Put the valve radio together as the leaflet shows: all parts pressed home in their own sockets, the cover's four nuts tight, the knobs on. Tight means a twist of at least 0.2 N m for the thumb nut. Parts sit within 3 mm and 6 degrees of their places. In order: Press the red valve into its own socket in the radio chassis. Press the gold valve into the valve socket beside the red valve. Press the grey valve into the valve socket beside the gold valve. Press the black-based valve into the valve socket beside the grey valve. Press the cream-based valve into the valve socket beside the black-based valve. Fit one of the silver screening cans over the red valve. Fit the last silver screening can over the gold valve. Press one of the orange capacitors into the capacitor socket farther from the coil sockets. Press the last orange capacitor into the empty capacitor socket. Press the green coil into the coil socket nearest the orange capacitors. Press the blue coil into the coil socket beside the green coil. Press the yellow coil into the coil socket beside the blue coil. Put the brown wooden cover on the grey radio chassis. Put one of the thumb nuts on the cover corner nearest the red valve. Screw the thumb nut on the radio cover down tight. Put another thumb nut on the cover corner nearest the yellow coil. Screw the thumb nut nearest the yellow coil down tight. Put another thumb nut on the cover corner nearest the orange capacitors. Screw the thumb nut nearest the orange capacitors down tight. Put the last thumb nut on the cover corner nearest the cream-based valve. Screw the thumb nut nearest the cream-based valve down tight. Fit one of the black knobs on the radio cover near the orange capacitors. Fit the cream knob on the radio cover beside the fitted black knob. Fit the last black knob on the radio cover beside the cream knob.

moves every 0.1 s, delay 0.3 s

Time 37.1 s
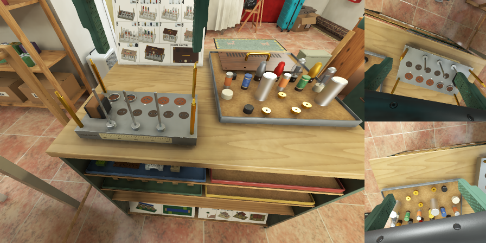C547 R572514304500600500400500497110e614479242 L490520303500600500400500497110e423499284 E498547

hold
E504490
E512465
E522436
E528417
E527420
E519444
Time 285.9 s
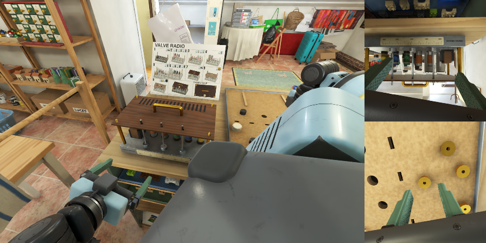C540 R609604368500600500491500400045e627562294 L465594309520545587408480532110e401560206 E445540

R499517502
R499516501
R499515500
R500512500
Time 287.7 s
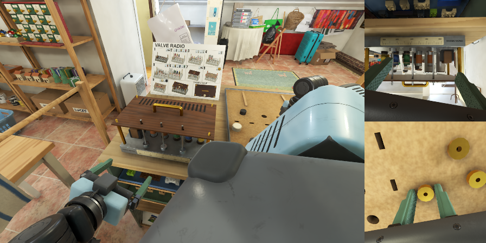C540 R608616369500600500490500400026e626566294 L465594309520545587408480532110e401560206 E445540

R500500500500500500493
R500500500500500500504
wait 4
R500495500
R500490500
R500484500
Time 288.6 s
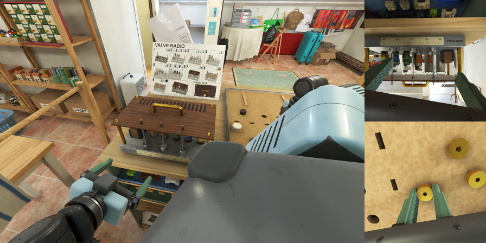C540 R608616369500600500490500400024e626566294 L465594309520545587408480532110e401560206 E445540

R500480500
R499477500
R499475501
R497471502
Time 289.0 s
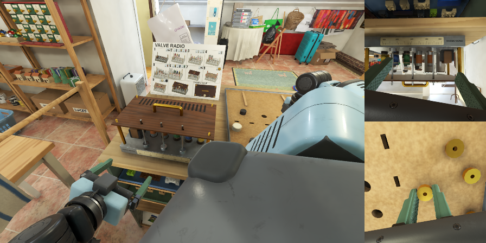C540 R608611369500600500490500400024e626565294 L465594309520545587408480532110e401560206 E445540

R494468503
R486466505
R478467508
R468473511
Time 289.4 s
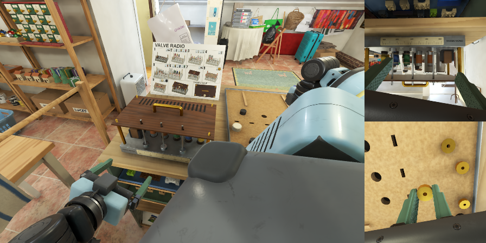C540 R607599369500600500490500400024e626562296 L465594309520545587408480532110e401560206 E445540

R459480514
R454486516
R452489516e485490532
R452490516
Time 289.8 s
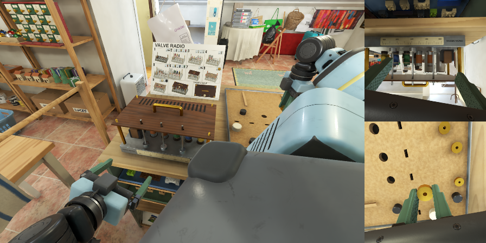C540 R596586373500600500490500400024e624558304 L465594309520545587408480532110e401560206 E445540

R453489516
R453488515
R452487514
R452490511
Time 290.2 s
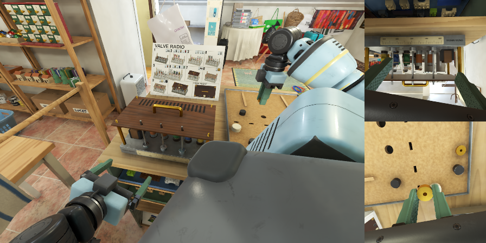C540 R580580378500600500490500401024e622553316 L469592308521545587408480533110e405559204 E445540

R451493509
R451495509
R450496509
R450496506
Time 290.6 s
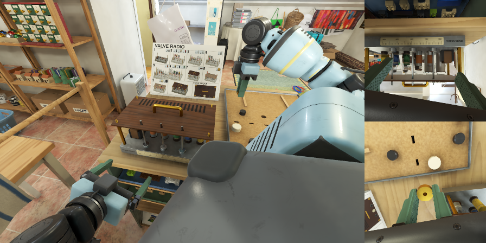C540 R555577385500600500490500400024e607551333 L464595309520545587408480532110e401561206 E445540

R450495504
R450496502
R449497502
R447496502
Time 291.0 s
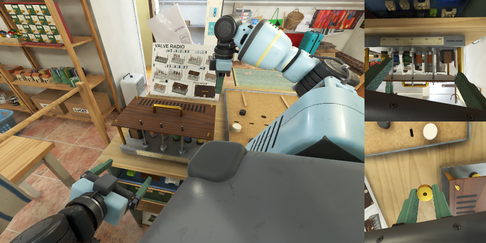C540 R534576388500600500490500400024e594546344 L464595309520545587408480532110e401561206 E445540

R447495501
R448497499
R449498499
R451498499
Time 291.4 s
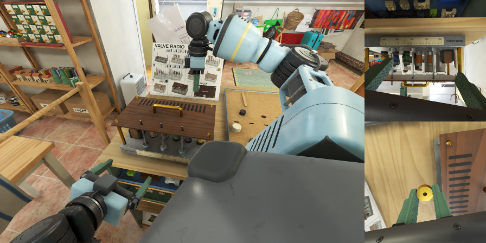C540 R511574389500600500490500400024e578541352 L464595309520545587408480532110e401561206 E445540

R453498499
R454498500
R454498501
R457498501
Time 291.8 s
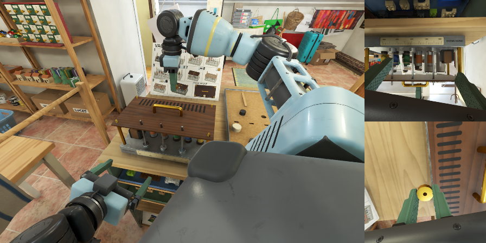C540 R490573388500600500490500400024e560535356 L464595309520545587408480532110e401561206 E445540

R461498500
R466498500
R470498500
R474498500
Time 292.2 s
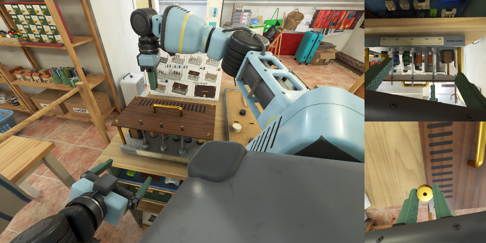C540 R471572389500600500490500400024e541532356 L464595309520545587408480532110e401561206 E445540

R477499499
R480501500
R485503501
R492505501
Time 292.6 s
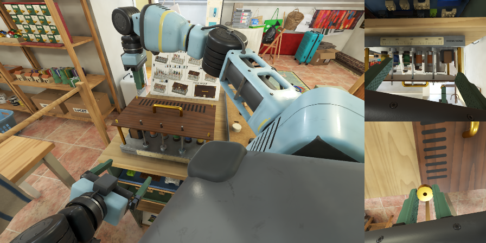C540 R458571388500600500490500400024e526530353 L464595309520545587408480532110e401561206 E445540

R497506500
R500504500
hold
R500500500
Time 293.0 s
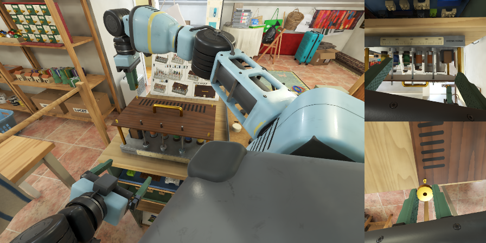C540 R453573388500600500490500400024e519530351 L464595309520545587408480532110e401561206 E445540

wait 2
R500503500
R499506500
R499508500
R499508500
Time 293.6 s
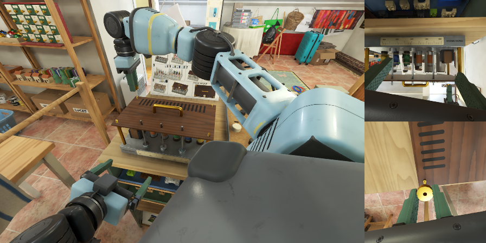C540 R453574388500600500490500400024e519530351 L464595309520545587408480532110e401561206 E445540

R500507500
R501507500
R501506500
R500505500
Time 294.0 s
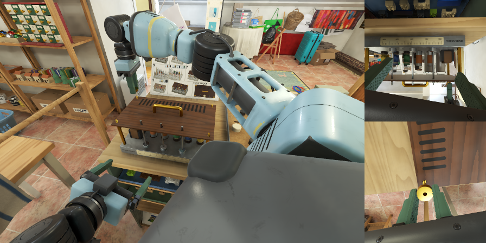C540 R452577388500600500490500400024e519532351 L464595309520545587408480532110e401561206 E445540

R499504500
R499504500
hold
hold
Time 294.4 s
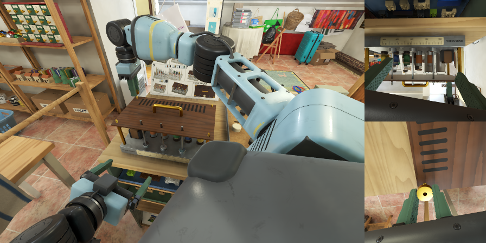C540 R453579388500600500490500400024e520533352 L464595309520545587408480532110e401561206 E445540

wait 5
R500501501
hold
R500502500
hold
